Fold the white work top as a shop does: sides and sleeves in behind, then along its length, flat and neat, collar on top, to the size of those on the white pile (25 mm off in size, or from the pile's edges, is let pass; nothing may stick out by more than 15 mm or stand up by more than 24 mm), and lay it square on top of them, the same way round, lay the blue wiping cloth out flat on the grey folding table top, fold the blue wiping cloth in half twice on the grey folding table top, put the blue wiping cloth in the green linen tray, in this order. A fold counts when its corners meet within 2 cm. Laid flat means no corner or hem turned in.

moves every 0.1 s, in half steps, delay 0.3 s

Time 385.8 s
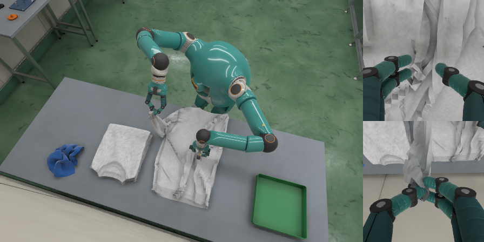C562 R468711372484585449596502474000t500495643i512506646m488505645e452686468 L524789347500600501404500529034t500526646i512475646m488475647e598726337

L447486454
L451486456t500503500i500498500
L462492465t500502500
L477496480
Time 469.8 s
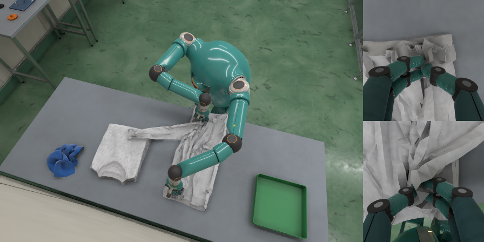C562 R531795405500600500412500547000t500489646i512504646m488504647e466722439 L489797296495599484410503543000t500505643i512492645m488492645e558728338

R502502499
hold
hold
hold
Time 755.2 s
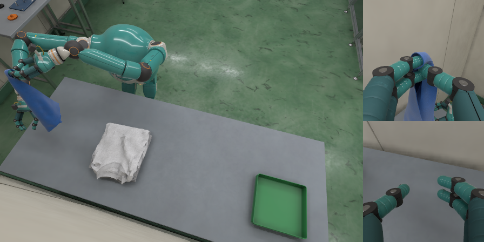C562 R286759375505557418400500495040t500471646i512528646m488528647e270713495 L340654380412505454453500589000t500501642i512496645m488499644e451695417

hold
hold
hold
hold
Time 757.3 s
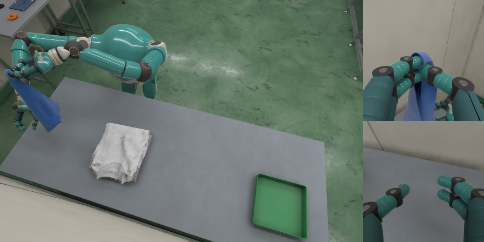C562 R286759375505557418400500495040t500471646i512528646m488528647e270713495 L340654380412505454453500589000t500501642i512496645m488499644e451695417

hold
hold
hold
hold
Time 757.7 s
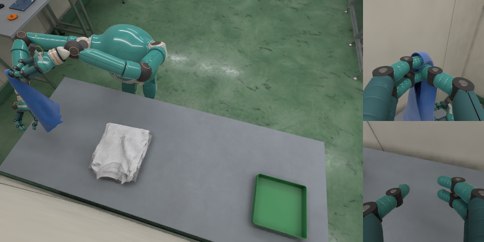C562 R286759375505557418400500495040t500471646i512528646m488528647e270713495 L340654380412505454453500589000t500501642i512496645m488499644e451695417

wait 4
B500501500
B500504499
B500506499
B500508499
B500510498
B500512498
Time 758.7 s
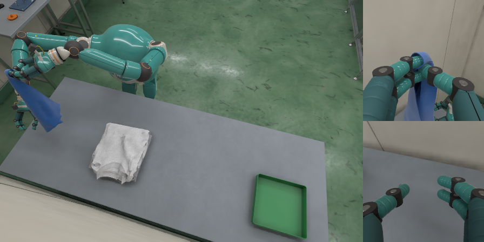C562 R287759375505557418400501495040t500471646i512528646m488528647e270713495 L340654380412505454454500589000t500501642i512496645m488499644e451695417

B499514498
B499517498
B500519497
B500520497
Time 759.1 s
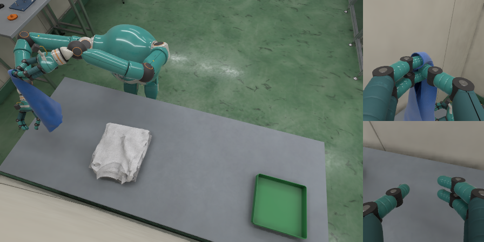C562 R290759375504557418400501495040t500471646i512528646m488528647e274713496 L343654380411505454454500589000t500501642i512496645m488499644e455695416

B500522496
B500524496
B499526496
B499527496
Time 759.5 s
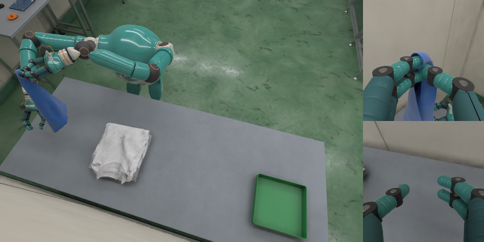C562 R297758375504557418400500496040t500471646i512528646m488528647e282713496 L350654380411505455455500589000t500501642i512496645m488499644e462695415

B500529496
B500531495
B499532495
B499533495
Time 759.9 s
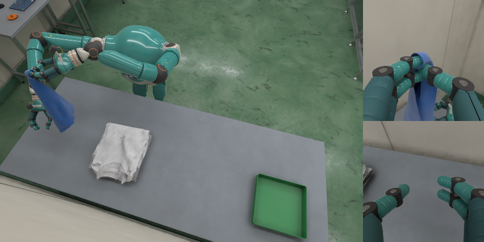C562 R306759376503557418400500497040t500471646i512528646m488528647e292713497 L360654379410505456456500590000t500501642i512496645m488499644e472695414

B500534495
B500535494
B500537494
B499538494
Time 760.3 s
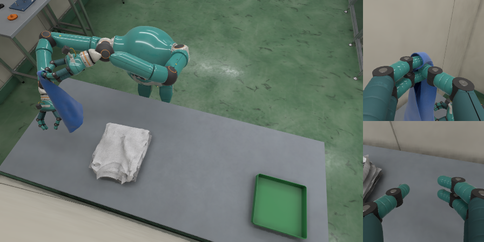C562 R318759376501557418400500499040t500471646i512528646m488528647e306713497 L371654379410505457457500590000t500501642i512496645m488499644e484695411

B499538494
B499539494
B500540494
B500540494
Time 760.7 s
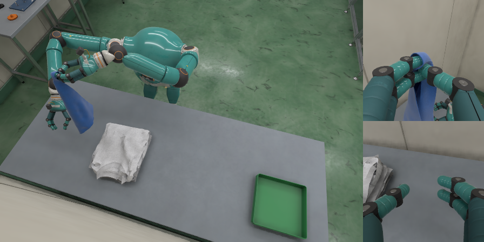C562 R331759376500557418400500500040t500471646i512528646m488528647e321713497 L384654377409505459459500591000t500501642i512496645m488499644e498695408

B499540494
B499541494
B499541493
B500541493
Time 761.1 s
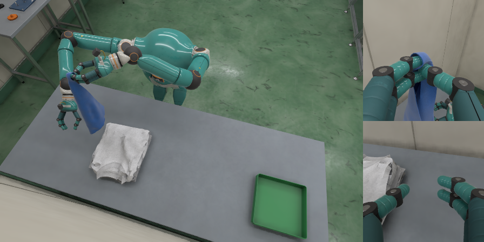C562 R345759375499557418400500502040t500471646i512528646m488528647e338713496 L399654376408505460460500592000t500501642i512496645m488499644e513695405

B500541494
B500541494
B499540494
B499540494
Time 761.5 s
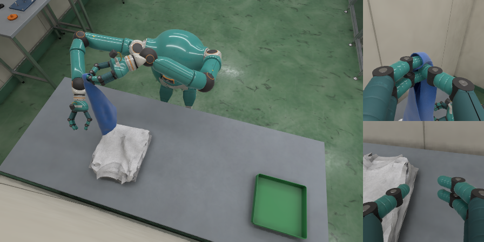C562 R360758375497557418400500504040t500471646i512528646m488528647e355713496 L414654375408505462462500593000t500501642i512496645m488499644e528695401

B499540494
B500539494
B500538494
B499537494
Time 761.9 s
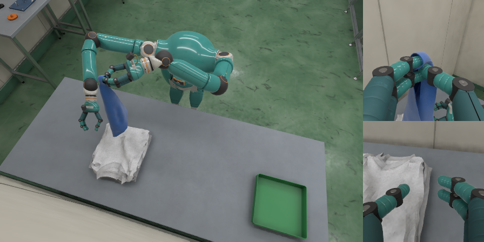C562 R375758374495557418400500506040t500471646i512528646m488528647e372713495 L429654373407505464464500593000t500501642i512496645m488499644e543695397

B499536494
B500535495
B500534495
B499532495
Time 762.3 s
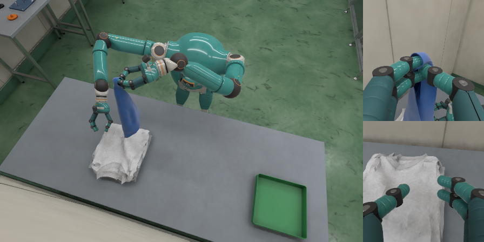C562 R389759372494557418400500508040t500471646i512528646m488528647e388713494 L443654370406505466465500594000t500501642i512496645m488499644e558695392

B499531495
B500530495
B500528495
B500526496
